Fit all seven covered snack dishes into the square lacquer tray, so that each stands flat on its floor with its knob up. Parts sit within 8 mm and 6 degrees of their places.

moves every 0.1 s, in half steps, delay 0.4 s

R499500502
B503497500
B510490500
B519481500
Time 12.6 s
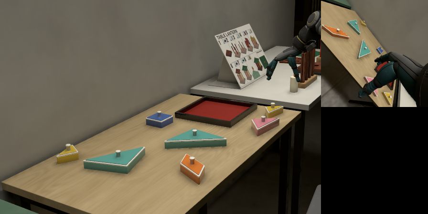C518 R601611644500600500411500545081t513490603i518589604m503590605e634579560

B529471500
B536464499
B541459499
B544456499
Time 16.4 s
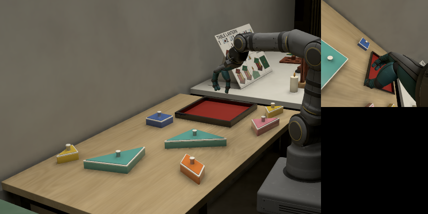C518 R550631679501600500444500583039t513514604i518565605m503565605e616580599

R444532464502526501500
R446536465500526500500
R449540469500522500500
R455542474500520500500
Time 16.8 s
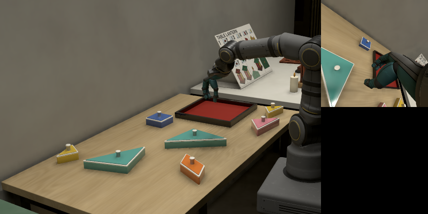C518 R539637673500600499457501590039t513514604i518565605m503565605e612580601

R468544483501514503500
R480546490501508503500
R490546497
R496540500
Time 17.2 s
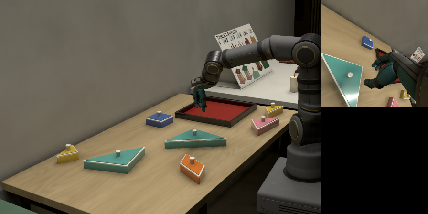C518 R529644667501600500472501596039t513514604i518565605m503565605e607579610

R499530502
R499520502
hold
hold
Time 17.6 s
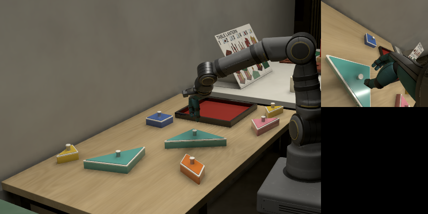C518 R526652665500600500477500597039t513514604i518565605m503565605e606580618

hold
R500504500
R499510497
R497516496e498504521
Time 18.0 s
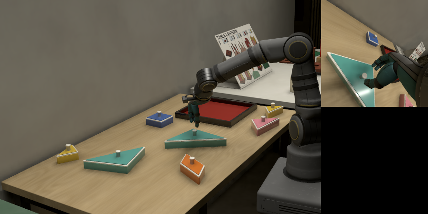C518 R525655665500600500476500597039t513514604i518565605m503565605e605580620

R496522495e495504527
R496524495
R496526495
R496526498
R499526502
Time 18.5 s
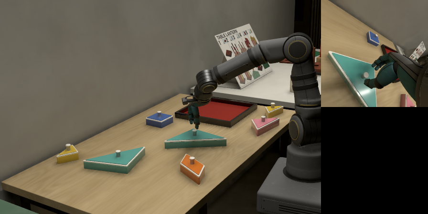C518 R525657664500600500476500597039t513514604i518565605m503565605e605581623

R499522502
R499516502
hold
hold
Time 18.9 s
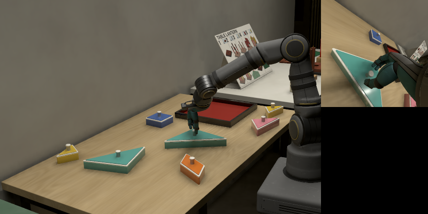C518 R524662663500600500476500597039t513514604i518565605m503565605e603581626

hold
R501498503
R503498504
R503498504
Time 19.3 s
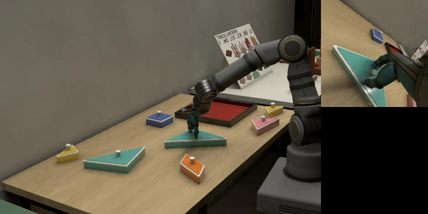C518 R524665663500600500476500597039t513514604i518565605m503565605e602582628

R503498504
hold
hold
hold
hold
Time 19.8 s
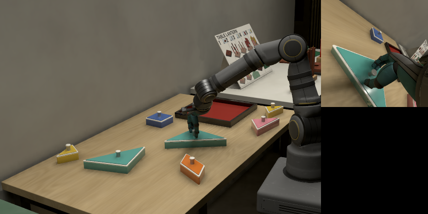C518 R525665664500600500476500597039t513514604i518565605m503565605e603582627

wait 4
Rt500505500i500495500m500496500
hold
Ri500495500m500496500
Rt500504500i500495500m500496500
Ri500495500m500496500
Rt500503500i500495500m500496500
Rt500503500i500495500m500496500
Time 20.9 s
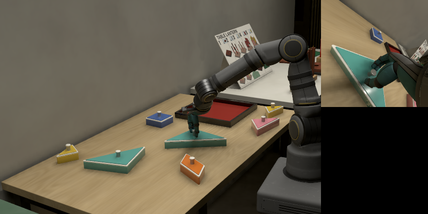C518 R525664664500600500476500597032t513517604i518561605m504562605e603582627

Rt500503500i500495500m500496500
Rt500504500i500495500m500496500
Ri500495500m500496500
Rt499504500i500495500m500496500
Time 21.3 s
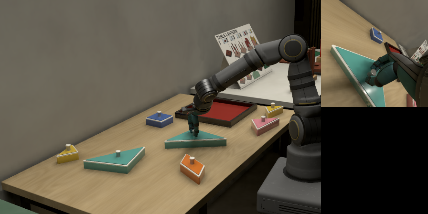C518 R525664664500600500476500597023t513521604i518556605m504557605e603582627

Rt499504500i500495500m500496500
Rt500504500i500499499m500496500
Rt500504500i500500499m500496500
Rt500499500m500496500
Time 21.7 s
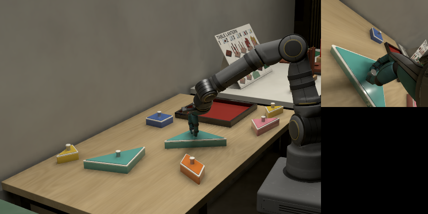C518 R525664664500600500476500597014t513524604i518550606m504552605e603582627

Rt500501500i500499500m500501500
Rt501510497i499493498m500498499
Rt502519493i499488495m500495497
Rt502519493i499487495m500494497
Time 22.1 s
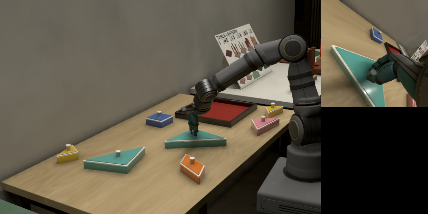C518 R525664664500600500476500597009t513528605i518549605m503549605e603582627

Rm500494497
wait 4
R501498503
hold
hold
hold
R501496503
R501492503
R500486500
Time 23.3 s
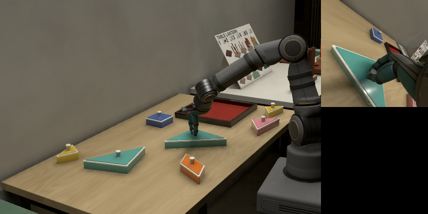C518 R525664664500600500476500597006t513529604i518548605m503547604e603582627

R498482499
R498474499
R499466502t502520492i499486494m501494497
R499458502t502522490i499484493m501493497
R500454504t502525489i499483492
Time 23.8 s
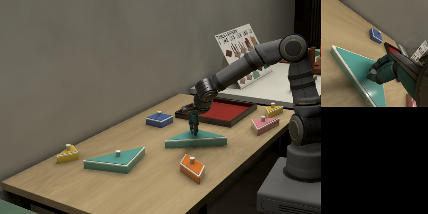C518 R525663664500600500476500597006t513529604i518548605m503547604e603581626

R506452514500496500500m501492496
R517456524498490499500t503524489
R525466538498486499500
R532474546500482500500
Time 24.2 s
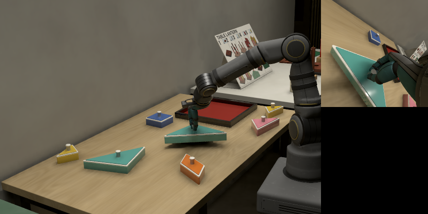C518 R525657664500600500476500597006t512530604i517548605m503547605e605580622

R534484551500480500500
R535488554500480500500
R534494556500480500500
R533494558502478501500
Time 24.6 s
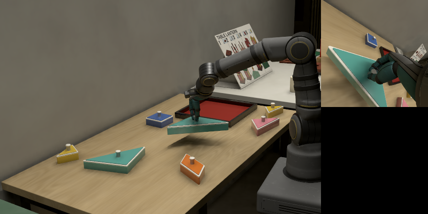C518 R528650669500600499470501596005t512531604i519548605m504548605e607579613

R536496557502478501500
R536496557502478501500
R536498557501480498500
R534498556501478498500
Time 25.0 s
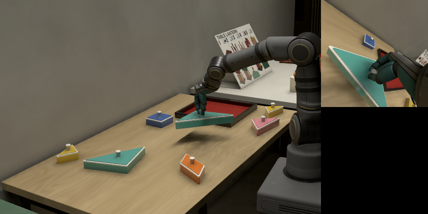C518 R534649679500600499458501591005t512531604i519548605m504548605e608579611

R534498556500478500500
R532498555500478500500
R533498553500480500500
R533500553500478500500
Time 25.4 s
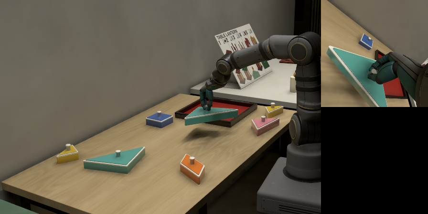C518 R541648689500600500446500584005t512531604i519548605m504548605e609579614

R535500554500478500500
R535496554500478500500t505523490m500490495
R533496553502478501500
R532496551502478501500
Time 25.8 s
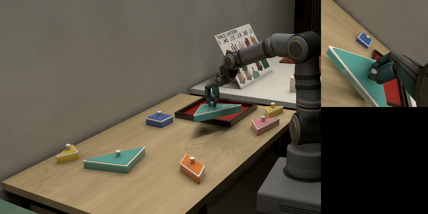C518 R547649699500600500435500576005t512531604i519548605m504548605e610580620

R534498551500478500500
R535498554500480500500
R535498554500480500500e521520556
R534498556501480498500e522522557
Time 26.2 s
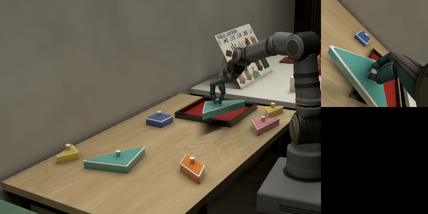C518 R553649708500600500425500566004t513531604i519548605m502547605e611581628

R535498554500478500500
R533498553500478500500
R531500550500480500500
R528500546502482501500
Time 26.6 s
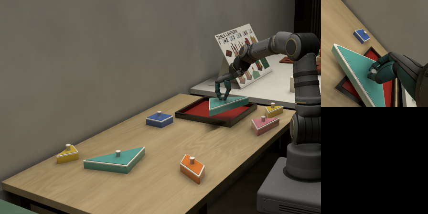C518 R559649718500600500417500556004t513531604i519548605m502546604e614584637

R524502541502484501500
R520506535500486500500t502523490i498482492
R516512526500490500500
R511518517500494500500
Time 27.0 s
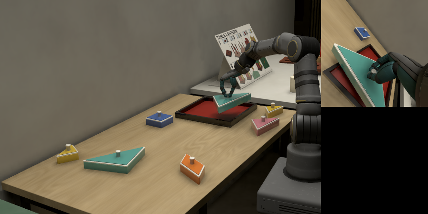C518 R566649728500600500410500544004t514531604i519548605m502546604e617589647

R505520507
R501520503
R500514500t499523489m502494496
R499508502
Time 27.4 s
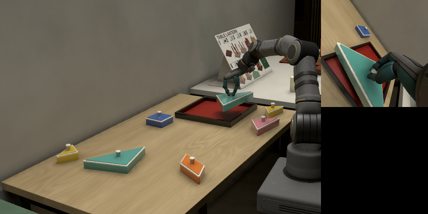C518 R569650734500600500407500537005t514530604i514549605m502546604e618594653

Rt497523489i503480491
hold
Rt495522490m501494497
hold
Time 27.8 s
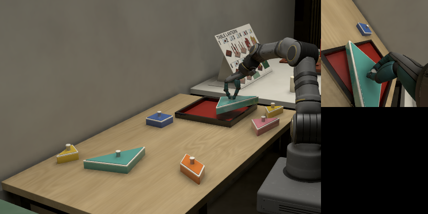C518 R570654734500600500407500536004t516531604i513550605m503545604e619594654

Ri497482492m500491496
Rt503522490i497485492m500489494
hold
R499498497t510522490i500488494m501487493
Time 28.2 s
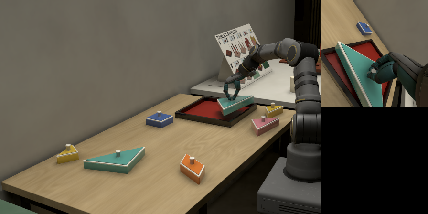C518 R570655735500600500407500536004t512531604i520547605m504548605e619595654

hold
Rt511524490
hold
hold
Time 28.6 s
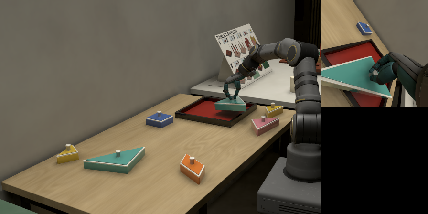C518 R570655735500600500407500536004t504530603i516544604m502549605e619594654

Ri495490495m502492496
hold
hold
Rt507522490i497485493m501487495
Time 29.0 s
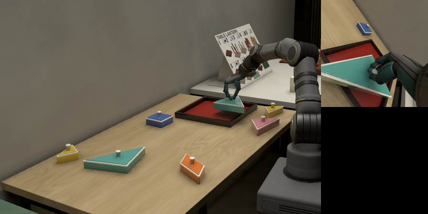C518 R570655734500600500407500536000t509533603i522543603m502548605e619594654

hold
hold
hold
hold
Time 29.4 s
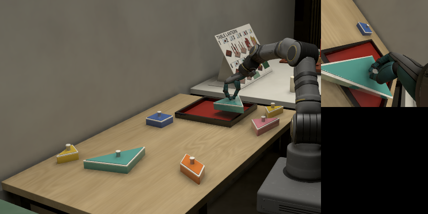C518 R570655734500600500407500536002t508534603i519545604m503551606e619594654

hold
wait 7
R500498500502504501500
R500498500502508501500
R501498498504514502500
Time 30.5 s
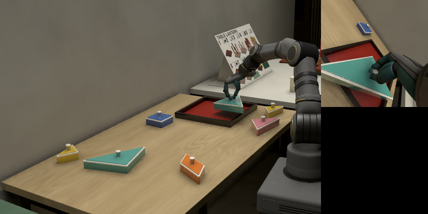C518 R570655734500600500407500536002t507533603i518545605m501550606e619594654

R501498498504518502500
R501498498504522502500
R498500499504522502500
R498500499505524503500
R499498497506524501500
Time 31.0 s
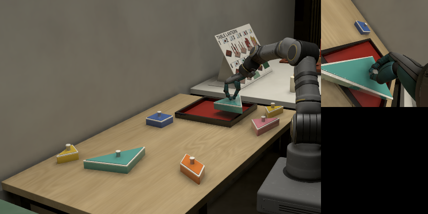C518 R570655734499600502410498543002t507533603i518545605m501550606e619592652

R499498497505524503500
R499498497505524503500t510522490
R501500498505524503500
R501500498505524503500
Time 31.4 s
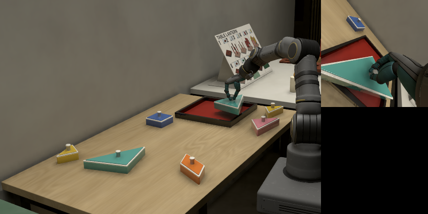C518 R570655734498600505417496556002t506533603i518545605m501550606e618590648

R499498497505522503500
R499498497504520502500
R499498497504518502500
R498498499504514502500
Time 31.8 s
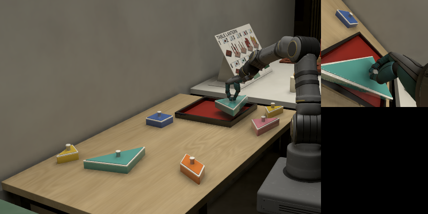C518 R570656734497600508427492568002t507533603i518545605m501550606e616587644

hold
hold
hold
hold
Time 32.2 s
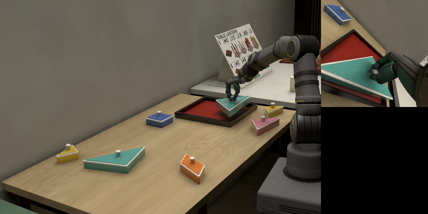C518 R570656734496599511436489576002t507533603i518545605m501550606e614586641

hold
hold
R500498500500502500500
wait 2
R500500500
R500504500
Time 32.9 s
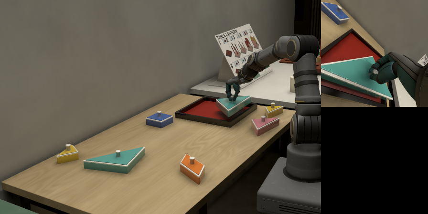C518 R570656734496599511437489577002t507533603i518545605m501550606e614585641

R500510500
R501512498
R502514496503502499500
R502514496
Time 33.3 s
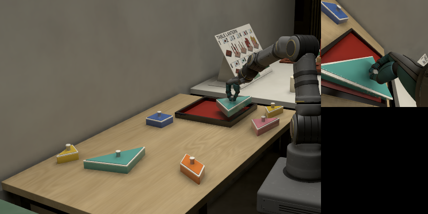C518 R570656734497599511437489577002t507533603i518545605m501550606e614585641

R504514497
R504514497
R504512497
R503508499
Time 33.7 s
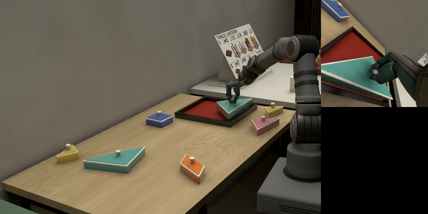C518 R570659733497599512438488577002t507533603i518545605m501550606e614586641

hold
R500500500
hold
hold
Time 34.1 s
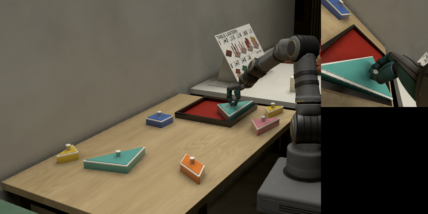C518 R571662733497599513438488577002t507533603i518545605m501550606e615586642

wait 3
Rt510521491m503487494
hold
hold
R500498500
R500502500
R500504500500498500500
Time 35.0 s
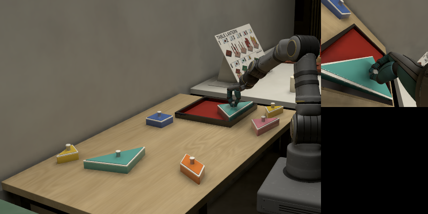C518 R571662733497599513438488577002t507533603i518545604m501550606e615586642

hold
R498502499
hold
hold
